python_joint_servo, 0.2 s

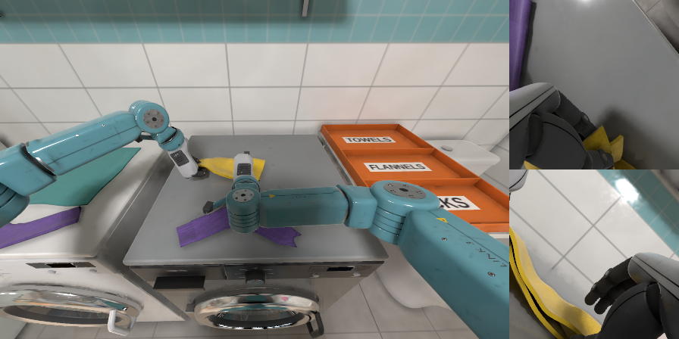R joints 87 9 -92 100 -5 -92 92, 618 35 41, 65 0 -76, 76 0 65, 37, tips 15 21 124, 21 73 125, 4 73 125. L joints 98 39 -79 84 92 -75 -126, 648 184 36, 73 -15 -67, 67 38 64, 0, tips 15 -35 125, 21 -49 125, 4 -51 127. Torso joints 184. Base. Head 0 40. Camera 208 0 396, 76 0 -65, 0 -100 0
right.servo_j([1.511, 0.155, -1.611, 1.754, -0.095, -1.604, 1.611])
right.gripper.move(0.037)
right.move_thumb(0.015, 0.021, 0.124)
right.move_index(0.021, 0.073, 0.125)
right.move_middle(0.004, 0.073, 0.125)
left.servo_j([1.714, 0.683, -1.379, 1.458, 1.606, -1.309, -2.196])
left.gripper.move(0.000)
left.move_thumb(0.015, -0.035, 0.125)
left.move_index(0.021, -0.049, 0.125)
left.move_middle(0.004, -0.051, 0.127)
torso.move(0.184)
base.move(0.000, 0.000, 0.000)
head.move(0.000, 0.701)

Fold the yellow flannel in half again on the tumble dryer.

right.servo_j([1.517, 0.184, -1.623, 1.797, -0.092, -1.621, 1.620])
right.move_thumb(0.016, 0.021, 0.124)
right.move_index(0.022, 0.073, 0.125)
left.move_thumb(0.019, -0.071, 0.108)
left.move_index(0.019, -0.027, 0.114)
left.move_middle(0.005, -0.037, 0.118)
head.move(0.002, 0.701)
